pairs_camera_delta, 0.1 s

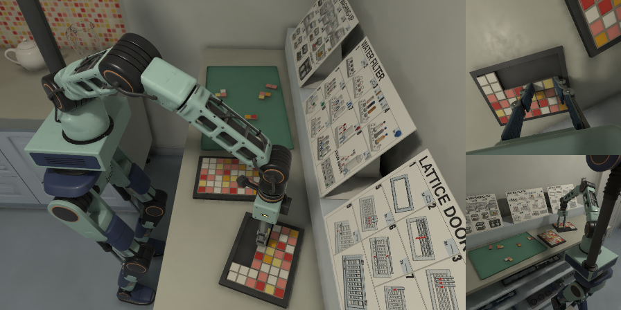R 89 214 890, -1 69 73, 34 -68 65, 49. Base. Camera 835, 1 -69 -73

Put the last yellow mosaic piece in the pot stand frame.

position x=+1 y=+1 z=+0 grip=-6 | base forward=+0 left=+0 turn_left=+0.0
